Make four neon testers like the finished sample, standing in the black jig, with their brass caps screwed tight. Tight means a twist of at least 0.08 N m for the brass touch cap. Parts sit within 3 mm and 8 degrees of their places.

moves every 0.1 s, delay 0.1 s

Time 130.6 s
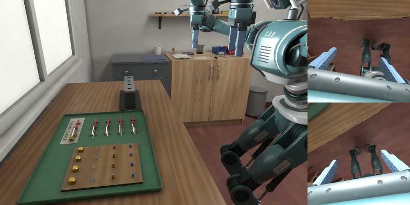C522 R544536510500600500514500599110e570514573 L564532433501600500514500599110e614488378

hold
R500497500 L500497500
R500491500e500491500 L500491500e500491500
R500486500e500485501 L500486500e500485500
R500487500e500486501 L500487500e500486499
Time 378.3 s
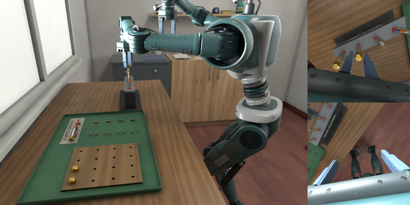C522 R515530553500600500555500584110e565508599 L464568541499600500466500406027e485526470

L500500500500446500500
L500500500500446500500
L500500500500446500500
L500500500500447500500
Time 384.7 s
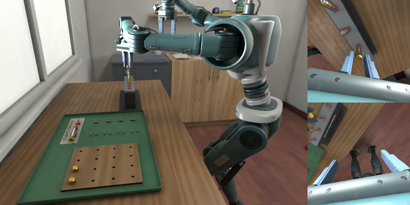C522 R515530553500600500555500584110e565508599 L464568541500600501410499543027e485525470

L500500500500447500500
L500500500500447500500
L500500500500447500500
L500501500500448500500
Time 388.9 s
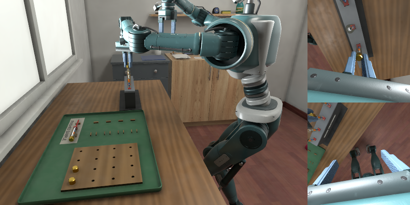C522 R515530553500600500555500584110e565508599 L464568542500600501407500537021e485525470

hold
L500498500
L500491500
L500485497
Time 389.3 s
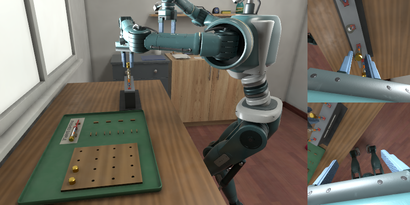C522 R515531553500600500555500584110e565508599 L464568542500600501407500537030e485524471

L499483490500498500500
L497485480500494500504
L495492467501490500500
L493498455500487500500
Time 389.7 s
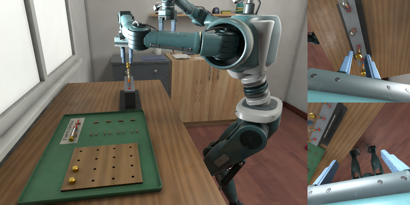C522 R515531553500600500555500584110e565508599 L463561535500600501405500531034e484522462

L492499448500486500500
L492497446500486499500
L492497447500486499500
L491499447499485500500
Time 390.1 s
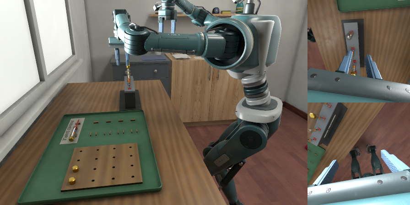C522 R515530553500600500555500584110e566508599 L460560513500600502401500510034e485523441

L492502448499485500503
L492506448500485500500
L492510447500485500496
L492513447499485499500
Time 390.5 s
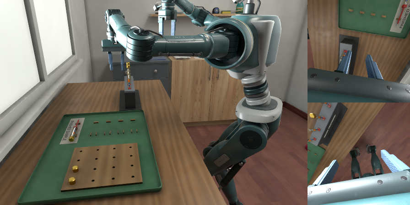C522 R515531553500600500555500584110e566508599 L456562489499600502401499487037e491525421

L492515448499485499500
L492517448500485500500
L493517450500486500500
L493517451500486500500
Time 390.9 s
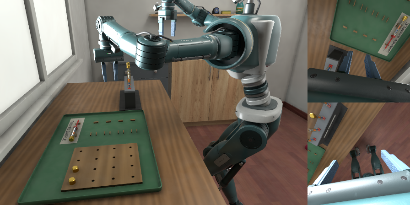C522 R515531553500600500555500584110e566508599 L453569466499600501406500465032e500528406

L492517451499485500500
L491517451499485500500
L491516452500485500500
L492517451500485500500
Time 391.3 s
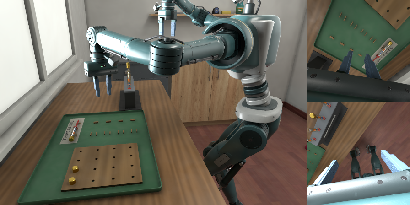C522 R515530553500600500555500584110e566508599 L449576444499600501417500445032e509528397

L492517449500486500500
L492517449500486500500
L493517449499485500500
L494517450499485501500
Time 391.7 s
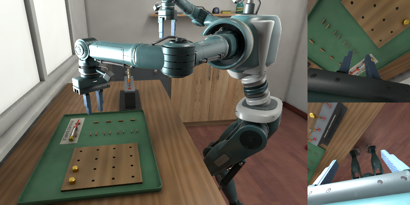C522 R515530553500600500555500584110e566508599 L446584422500600501431500427032e516527391

L493517451500485501500
L492517450500485500500
L492516450500486500500
L494515453499486500500
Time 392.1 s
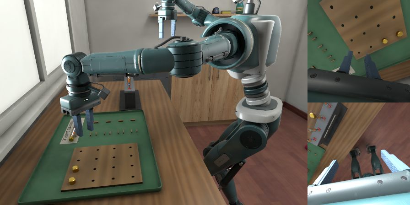C522 R515530553500600500555500584110e566508599 L443591400499600501450500414032e517527390

L496514461499488500500
L496514471499491501500
L497515483500495501500
L498514491500498500500
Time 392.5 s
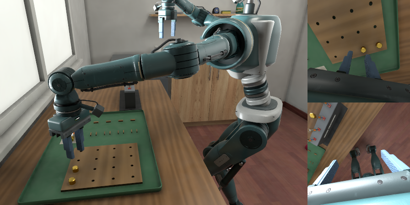C522 R515530553500600500555500584110e566508599 L441598384499600500464500407032e515528392

L499510496
L500505499
hold
hold
